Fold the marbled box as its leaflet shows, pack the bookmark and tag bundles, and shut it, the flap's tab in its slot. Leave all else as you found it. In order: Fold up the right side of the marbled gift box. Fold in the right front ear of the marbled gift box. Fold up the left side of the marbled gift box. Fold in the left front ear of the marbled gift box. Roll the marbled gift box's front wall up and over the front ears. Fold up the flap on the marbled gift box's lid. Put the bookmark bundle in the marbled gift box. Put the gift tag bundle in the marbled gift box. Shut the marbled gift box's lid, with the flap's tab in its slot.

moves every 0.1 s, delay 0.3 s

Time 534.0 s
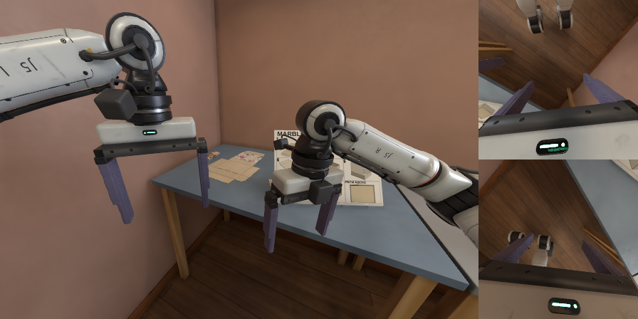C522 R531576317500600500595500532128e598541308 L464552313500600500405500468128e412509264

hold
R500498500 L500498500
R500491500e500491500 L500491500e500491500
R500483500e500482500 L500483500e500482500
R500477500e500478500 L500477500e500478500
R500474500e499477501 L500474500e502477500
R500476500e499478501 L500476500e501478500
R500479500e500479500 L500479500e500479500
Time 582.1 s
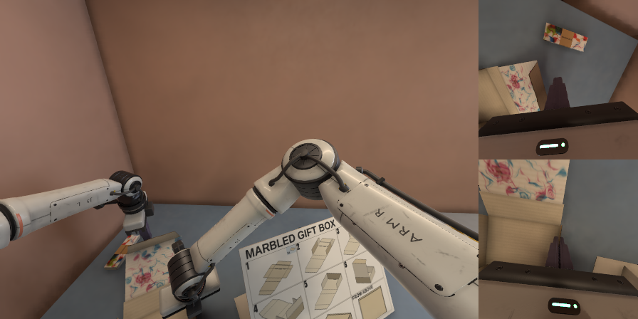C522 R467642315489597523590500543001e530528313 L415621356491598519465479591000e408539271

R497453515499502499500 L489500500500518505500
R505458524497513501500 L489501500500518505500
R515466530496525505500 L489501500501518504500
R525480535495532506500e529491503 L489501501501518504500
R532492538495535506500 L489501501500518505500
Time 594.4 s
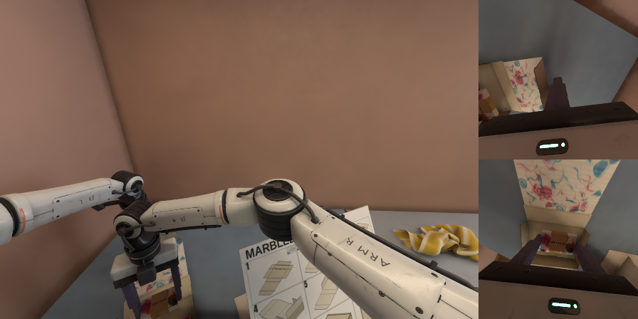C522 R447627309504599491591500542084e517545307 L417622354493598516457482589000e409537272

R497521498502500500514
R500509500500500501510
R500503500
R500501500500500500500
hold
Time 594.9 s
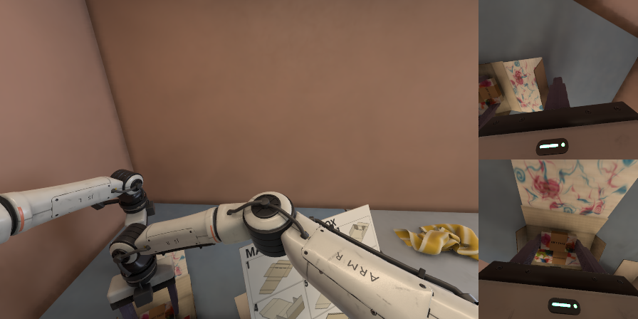C522 R444640307503600494591499542084e513551304 L417621354493598516458482589000e409536271

hold
R500497500
R500481500
R500465498
R505465490503500502500
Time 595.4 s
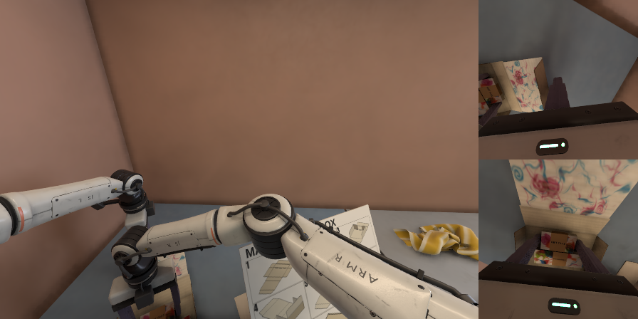C522 R444641307503600494591500543094e513551304 L417621354493598516457482589000e409536271

R511476480507500503506
R515488473509500504500
R516497468510500504500
R518501465510500504500
R518501464510499505500
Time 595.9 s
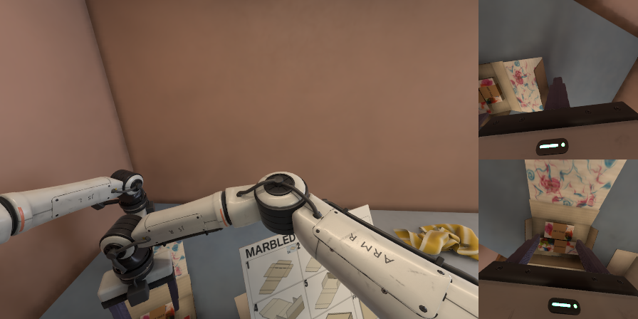C522 R446628303500600500590500543094e518540308 L417621354493598516458482589000e409536271

R518501465510499505500
R516501469509500504500
R510501480506501502500
R504500492
R501500498500500500500
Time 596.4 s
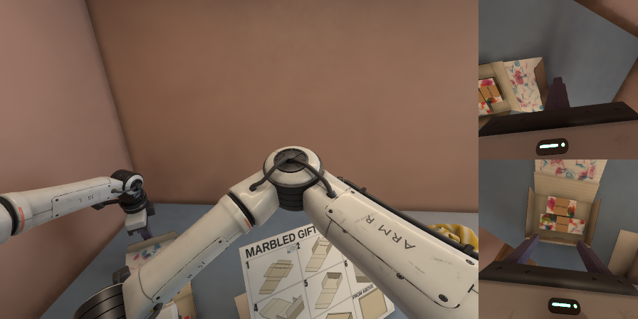C522 R456627284490597520590501544100e520529308 L417621354493598516458482589000e409536271

hold
hold
R500513500 L501515500
R500524501 L502528499
R499519503 L504522494e499504500
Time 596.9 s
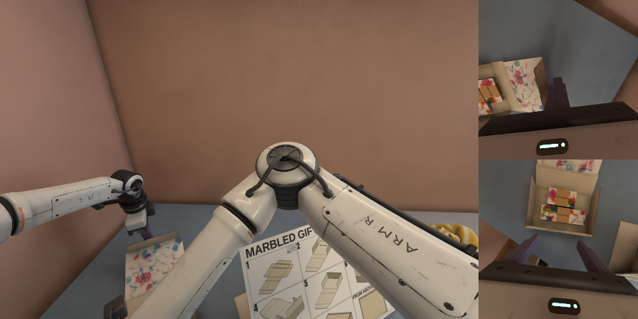C522 R459627279487596526590500543100e517528306 L417621354493598516458482589000e409536271

R497507505 L506505488499500500500
R498501505 L508490482495500498500
R498500504 L509482478489500495500
R498500504 L511477475486500493500
L514476472486500493500
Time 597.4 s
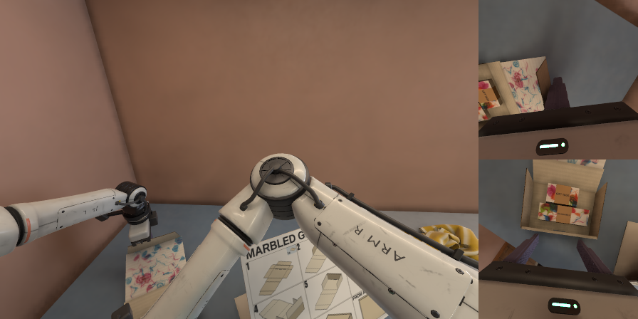C522 R458635280488596525590500543100e516533306 L419629352493599515458483589000e409539271

L514480468486500494500
R500499501 L513486468487500494540
L510498476488500495540
L507509485489500495540
L508514485489500495540
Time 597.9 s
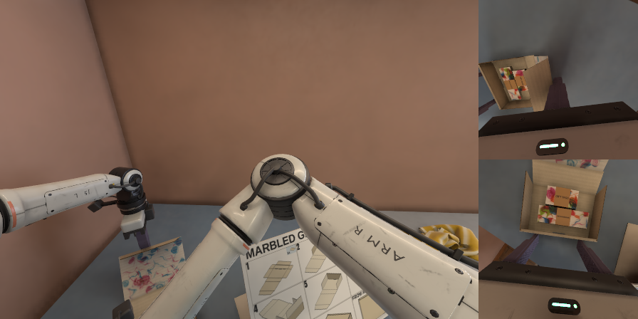C522 R458635281488596525590500543100e516533306 L426618337504600492457509590000e408534271

L511515479489500495540
L512517476490500495540
L512520474490501495540
L513524471490500496523
L513525469490500496500
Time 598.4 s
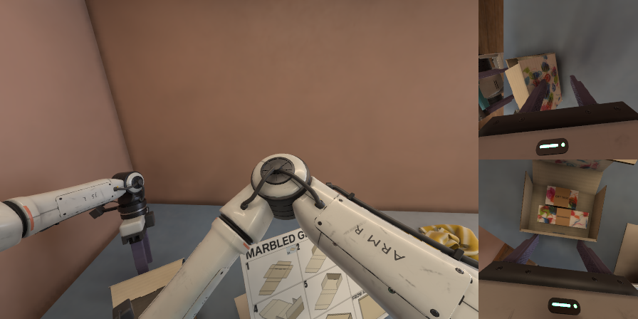C522 R458635281488596525590500543100e516533306 L431621326514595472459531586072e410540272

L510517475
L507506484500500500500
L505499488505500502500
L505496489507500503500
L505495490507500503500
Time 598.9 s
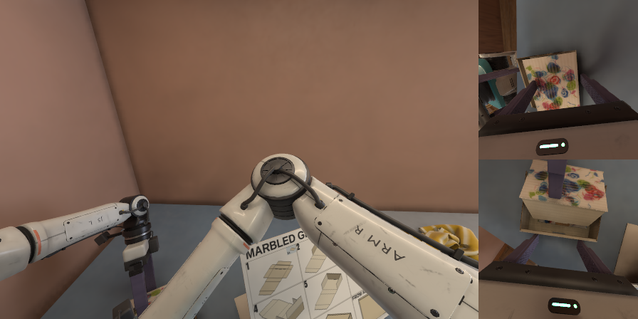C522 R458635281488596525590500543100e516533306 L438633311521588457462548579115e408548271

L505496490506500503500
L505498490507500503500
L505499489508500504500
L506499488507500503500
L506498488504500502500e494487493
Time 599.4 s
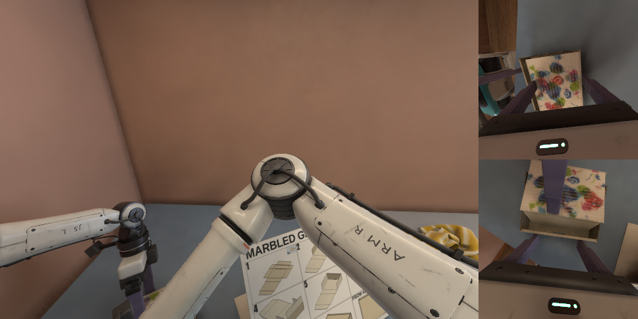C522 R458635281488596525590500543100e516533306 L441631306515593468460536584115e398540265

L505500490503500501500
L504502491503500501500
L502501494
L501500497
hold
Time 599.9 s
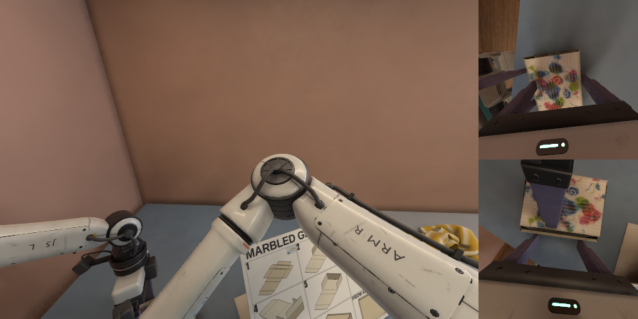C522 R458635281488596525590500543100e516533306 L443631300510597480458522588115e394533261

hold
L501502499502501501500
L501504500505501503500
L501504500506500503500
L500502501504500502500
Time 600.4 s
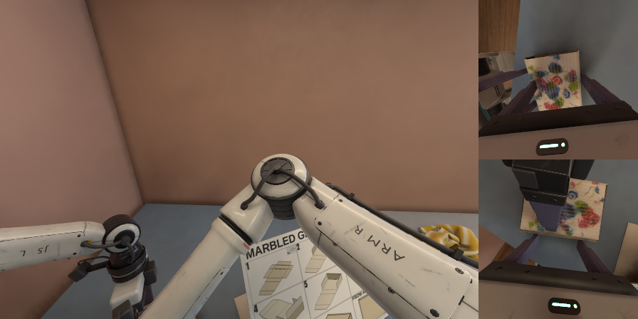C522 R458635281488596525590500543100e516533306 L444631299509598483457519588116e393532260

L499500501498500499500
L499498502493500497500
L499498501494500497500
L499499501
L499502501503500501500
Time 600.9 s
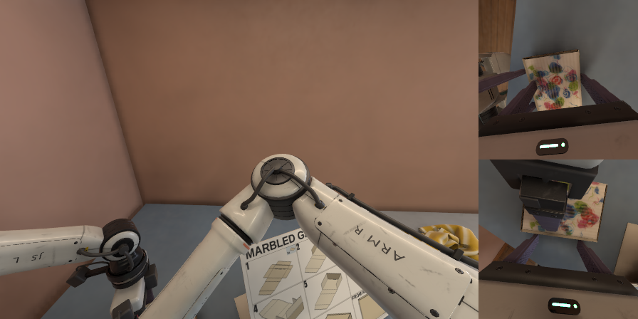C522 R458635281488596525590500543100e516533306 L444632300506599486457515589115e393530260

L500504501507500503500
L500503500507500504500
L500502500505500503500
L500504500503500501500
R500500499500500500528 L500504500501500500514
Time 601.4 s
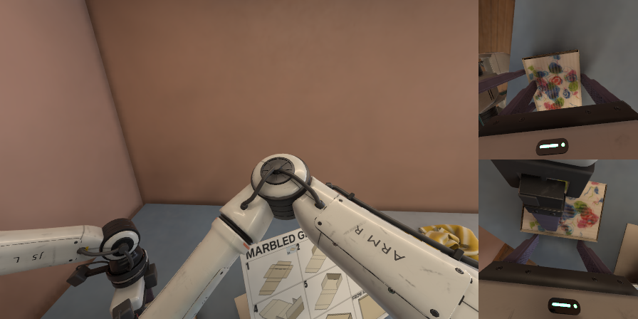C522 R458635281488596525590500543100e516533306 L443632300505599489457512590115e393531259

R503496496499500499500 L499497501500500500500
R507490495498500499500 L498488503499500500500
R514479499497500499500 L497475507
R520470505496500498500 L496466510502500501500
R525465511496500498500 L496463510503500501500
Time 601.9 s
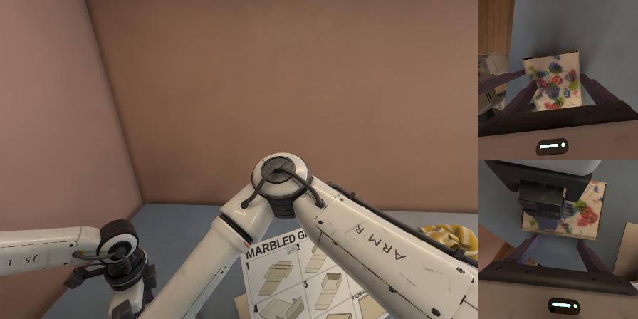C522 R459634280488596524590500543108e516532306 L443630300504599491457510590115e393529259

R528464514496500498500 L497463508504500502500
R526468515496500497500 L497466507
R522474513496500497500 L497472505502500501500
R513484508 L499484503
R505493504 L500494501
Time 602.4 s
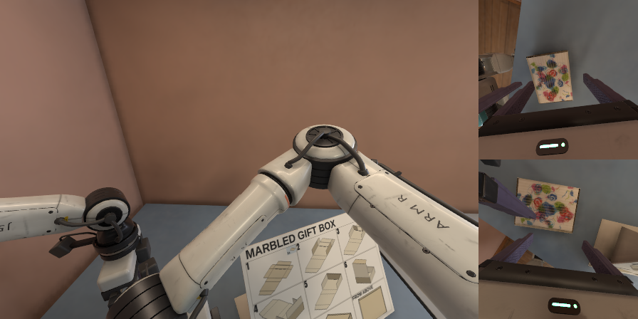C522 R471617285491598518590501543128e532522312 L441612305502600496457505590128e392521255

hold
hold
L500500500
hold
hold
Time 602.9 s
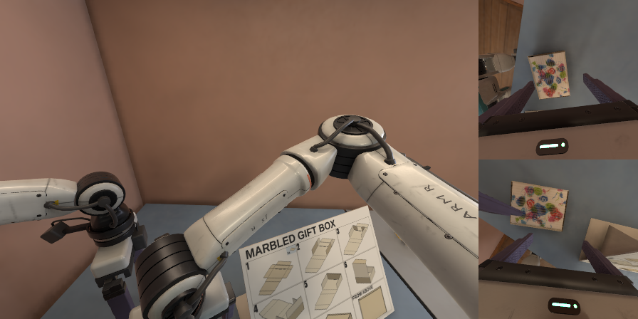C522 R476610288493599515590500543128e542518313 L441605306502600497457504590128e392517253

R500500500499500500500 L501520496e502504504
L503541492
L505549491
L505546492
L502534494
L499521498
